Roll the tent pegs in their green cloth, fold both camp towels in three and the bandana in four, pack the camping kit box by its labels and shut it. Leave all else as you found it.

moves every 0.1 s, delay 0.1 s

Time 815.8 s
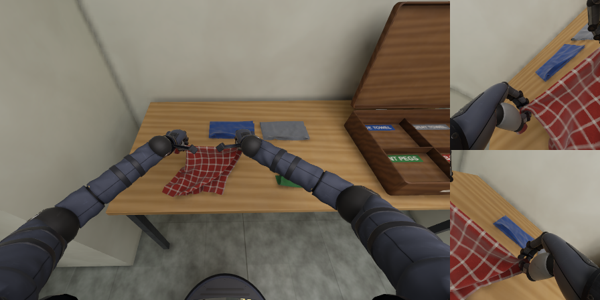C550 R514653382499597522492478597000t516542623i524554625m506554624r490543556l478542551e578606295 L453653381499597522488522403000t516458622i523445624m506447623r490457556l478459551e402608281 E500550

R483502500 L482502499
R479502500 L478503499
R479502500 L479503500499500499500
R481503499499500500500 L480503500
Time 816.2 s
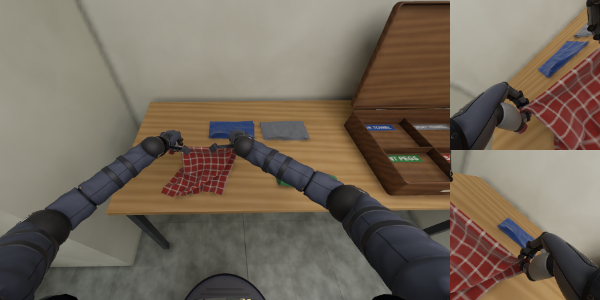C550 R506654382499598522491478597000t516542623i524554625m506554624r490543556l478542551e571607296 L445654381500598522488522403000t516458622i523445624m506447623r490457556l478459551e398606279 E500550

R482503499 L481502500
R481502500 L481503499e489493497
R481502500 L481502500
R488501500 L488501500499500500500
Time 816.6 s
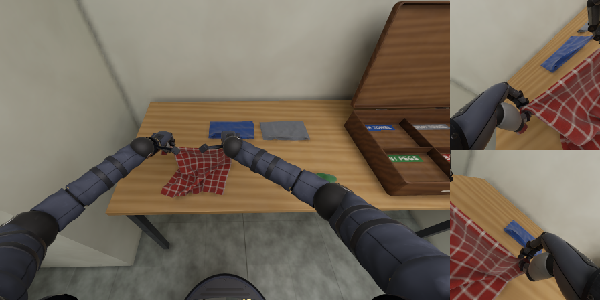C550 R497655382499598521491479597000t516542623i524554625m506554624r490543556l478542551e563607297 L436655381500598521488521403000t516458622i523445624m506447623r490457556l478459551e393604278 E500550

hold
R501500500
hold
hold
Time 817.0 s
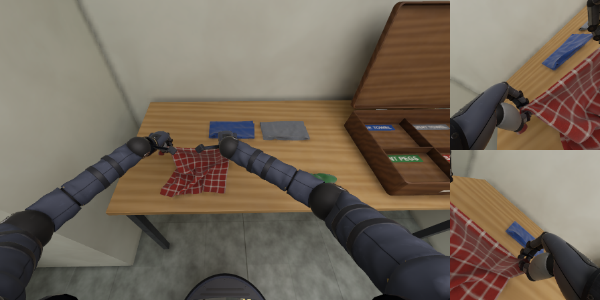C550 R496655382499598521491479597000t516542623i524554625m506554624r490543556l478542551e562607297 L435655381500598521488520403000t516458622i523445624m506447623r490457556l478459551e392603278 E500550

L499500500
R499500499
L499500500
hold
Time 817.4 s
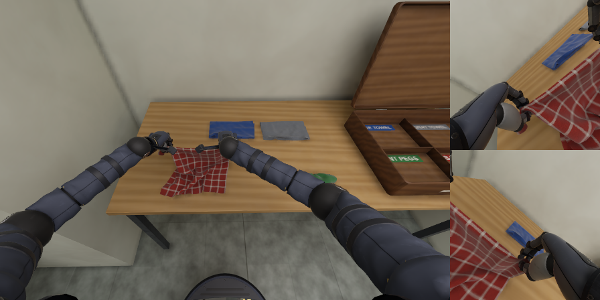C550 R496655382499598521491479597000t516542623i524554625m506554624r490543556l478542551e563607297 L435655381500598521488520403000t516458622i523445624m506447623r490457556l478459551e393603278 E500550

L500500499
hold
hold
B504500500
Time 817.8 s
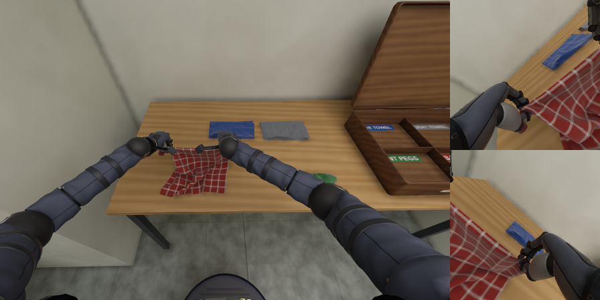C550 R496655382499598521491479597000t516542623i524554625m506554624r490543556l478542551e563607297 L435655380500598521488520403000t516458622i523445624m506447623r490457556l478459551e392603277 E500550

L500500500 B517500500
B532500500
B541500500
B542500500
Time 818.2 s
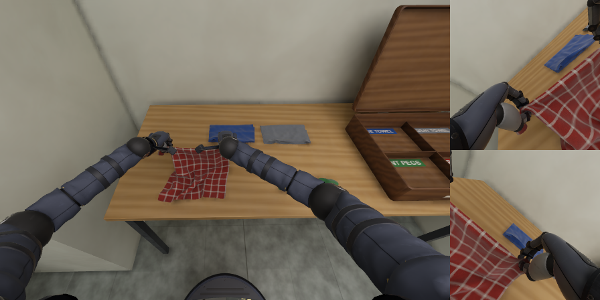C550 R496655382499598522491478597000t516542623i524554625m506554624r490543556l478542551e562607298 L435655381500598521488521403000t516458622i523445624m506447623r490457556l478459551e392603278 E500550

B535500500
B520500500
hold
hold
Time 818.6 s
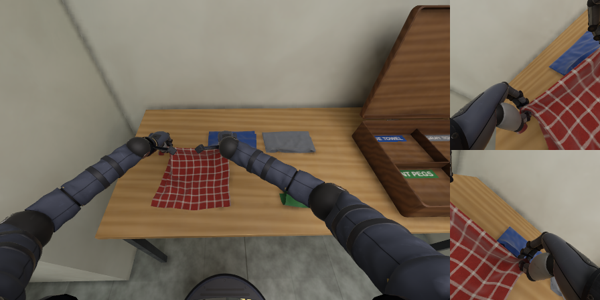C551 R496657379499598520492480598000t516542623i524554625m506554624r490543556l478542551e563607292 L435657378500598520488519403000t516458622i523445624m506447623r490457556l478459551e392603272 E500550

hold
hold
R500502505499500500500
hold
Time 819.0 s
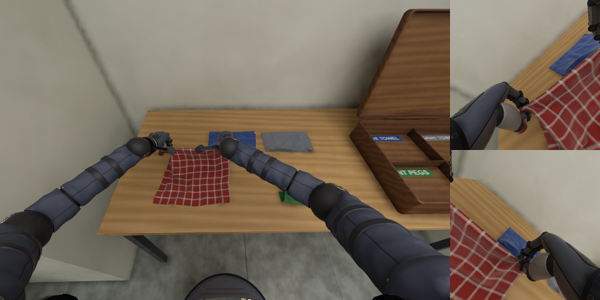C550 R496655382499598521491479597000t516542623i524554625m506554624r490543556l478542551e562607299 L435655381500598521488521403000t516458622i523445624m506447623r490457556l478459551e392603279 E500550

hold
hold
hold
hold
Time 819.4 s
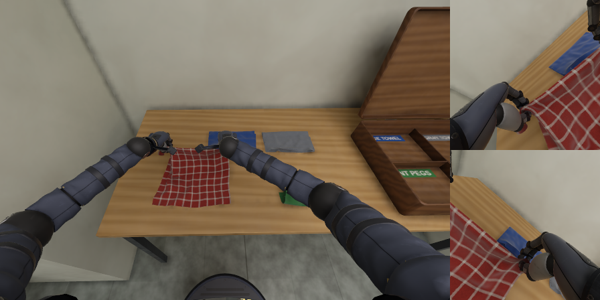C550 R496655382499598521491479597000t516542623i524554625m506554624r490543556l478542551e562607298 L435655381500598521488521403000t516458622i523445624m506447623r490457556l478459551e392603278 E500550

R500504502 L500504502
R500511502e500509500 L500511502e500509500
R500517500e500518500 L500517500e500518500
R501522499e500522500 L500522499e500522500
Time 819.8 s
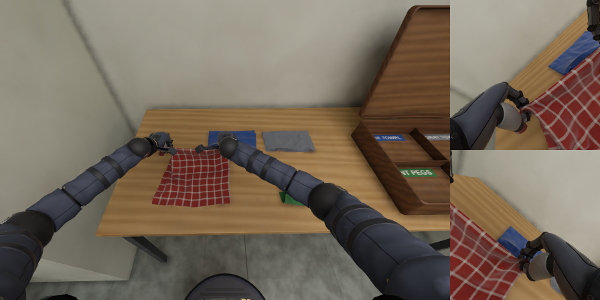C550 R496656381499598521491479597000t516542623i524554625m506554624r490543556l478542551e562607297 L435656380500598520488520403000t516458622i523445624m506447623r490457556l478459551e393603277 E500550

R500524499e499522499 L500524499e501522500
R500524500e499521499 L500524500e501522500
R500519501e501520500 L500519500e500520500
R500510500e502516502 L500510500e498515500
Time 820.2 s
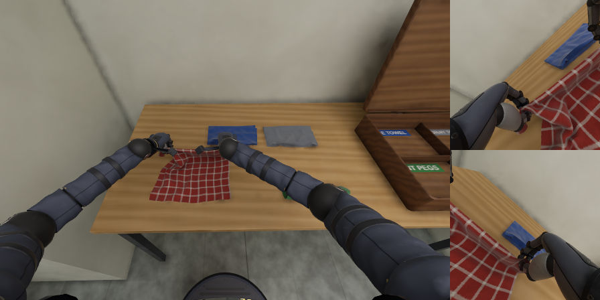C550 R496657382499598521491479597000t516542623i524554625m506554624r490543556l478542551e562607297 L435657380500598521488520403000t516458622i523445624m506447623r490457556l478459551e393604277 E500550

hold
hold
hold
hold
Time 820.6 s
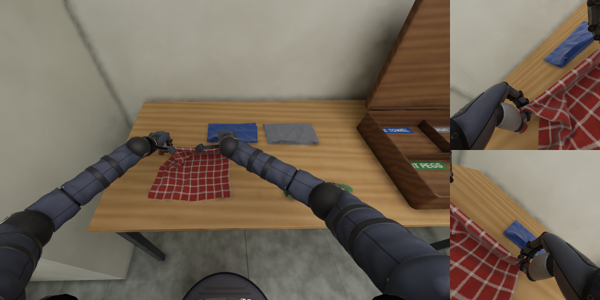C550 R496655382499598521491479597000t516542623i524554625m506554624r490543556l478542551e562607298 L435655381500598521488521403000t516458622i523445624m506447623r490457556l478459551e392603278 E500550

hold
R498506504497500500500 L497505504497500500500
R496510508494500500500 L494510508494500500500
R496511510493500499500 L493512510493500500500
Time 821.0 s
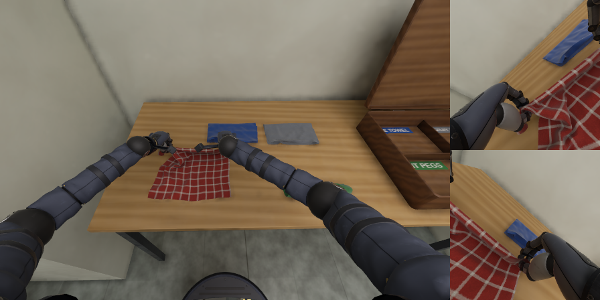C550 R495657383499599516491484598000t516542623i524554625m506554624r490543556l478542551e559606299 L434658382500599516488516402000t516458622i523445624m506447623r490457556l478459551e394602280 E500550

R496512510493500499500 L493512509493500500500
R498512508494500500500 L495511508494500500500
R500511507495500500500 L497510507495500500500
R502511506496500500500 L499511506496500500500
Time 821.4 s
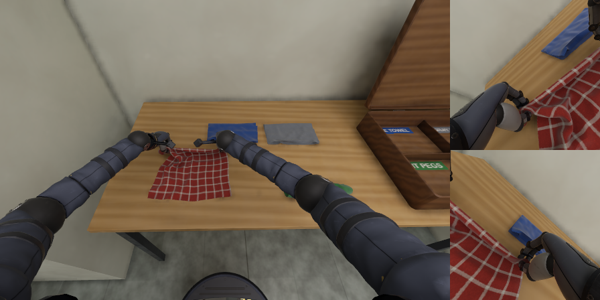C550 R494663386500600507491493599000t516542623i524554625m506554624r490543556l478542551e552603301 L432663385500600507488507401000t516458622i523445624m506447623r490457556l478459551e398601285 E500550

R502510506496500500500 L499511505496500500500
R501506504 L499506503
hold
hold
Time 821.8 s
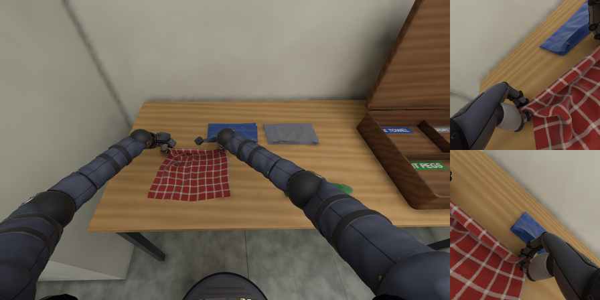C550 R493665388500600503491497600000t516542623i524554625m506554624r490543556l478542551e548601302 L432666387501600503488503401000t516458622i523445624m506447623r490457556l478459551e401601288 E500550

R502501499
hold
hold
R501505502498500500500 L499505502498500500500
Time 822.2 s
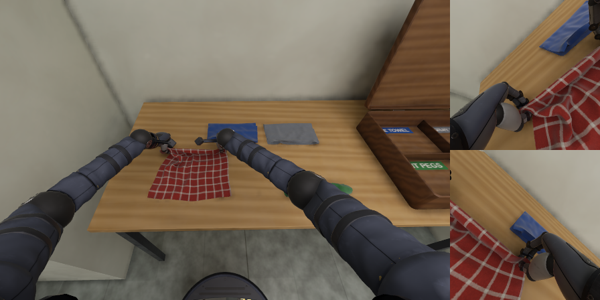C550 R494665388500600503491497600000t516542623i524554625m506554624r490543556l478542551e548601302 L432666387500600503488503401000t516458622i523445624m506447623r490457556l478459551e400601288 E500550

R501508502496500500500e491492505 L498508503496500500500
R501507502 L499506502
hold
hold
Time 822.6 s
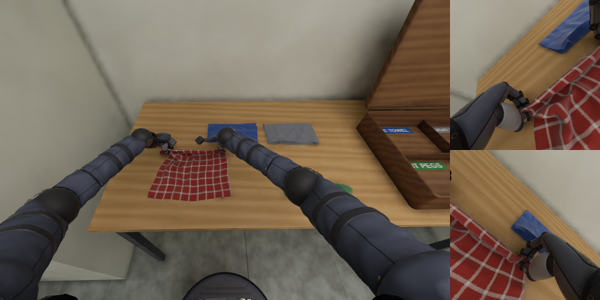C550 R494667389500600500491500600000t516542622i524554625m506554624r490543556l478542551e546599304 L432667388501600500488500401000t516458622i523445624m506446624r490457556l478459551e403600290 E500550

R502503500 L499502500
hold
hold
R501503501t500503499i499498499m500499499r500499502l500499501 L499502501t500498500i500502500m500500499r500501501l500500501
R501503503t500495501i499504500m500505500r500499504l500499503 L499502503t499506501i500496500m500494501r500500504l501501504
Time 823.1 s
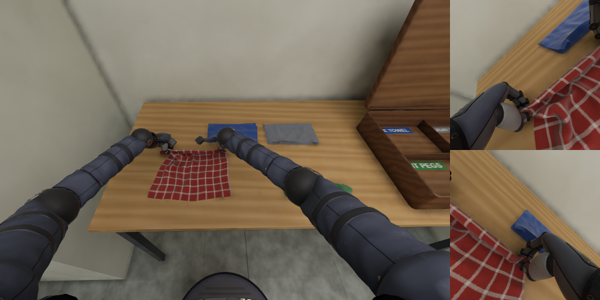C550 R494667389500600500491500600000t516542622i524554625m506554624r490542556l478542551e546599304 L432667388501600500488500401000t516458622i523445625m506446624r490457556l478459552e403600290 E500550

R501503504t499488502i500509501m501509501r500498508l501497506e497494504 L500502504t499512502i501492501m501490502r500501506l501502507
R501503504t499487502i500509501m501509501l501499505e498493505 L501501504t499512502i501491501m501491502r500501504
Rt499487502r500500504 Lt500511502i501492501r500501502l500501504
R500503500t499489502r500500502l500500502 L501501501t500508501i500495500m500498500r500500502
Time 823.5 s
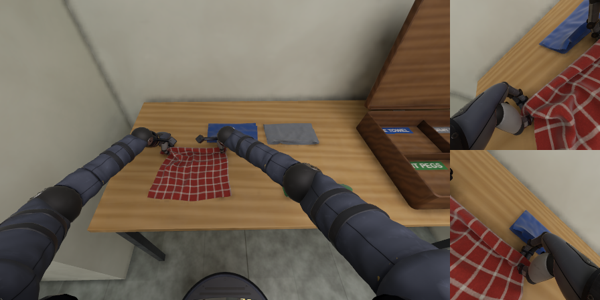C550 R494667390500600500491500600015t516534623i524564626m507564625r490541564l479540557e545596305 L432667389500600500488500401017t515469624i524436625m507436625r490459562l479461558e404600291 E500550

Rt498490502r500500502l500500502 Lt500506501i500498500
Rt498491501 Li500501500r500500502
Rt499490501i500502500m500502500l500500501 Lt500506501i500499500m500497500
R500504500t499481500i500511500m500510500 L501502501t500515500i500491500m500489500r500501501
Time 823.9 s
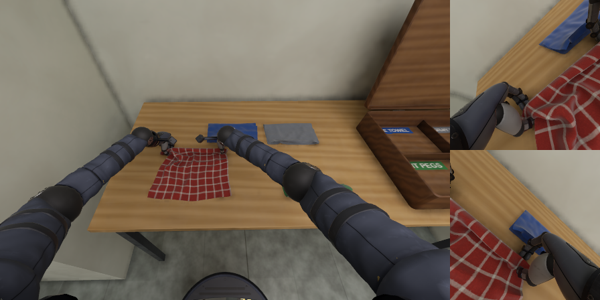C550 R494667390500600500491500600022t515528624i524565626m507565625r490541566l478540559e545596305 L432667389500600500488500401023t515473625i524434625m507435625r490459564l479461559e404600291 E500550

R500504502t500480500m500510500 L501502503t500516499r500501501
R499504503t500482499e495495502 L501502504t501514499r500501501
R499503503e495494503 L501502504
Rt501494500e498498501 Li500498500
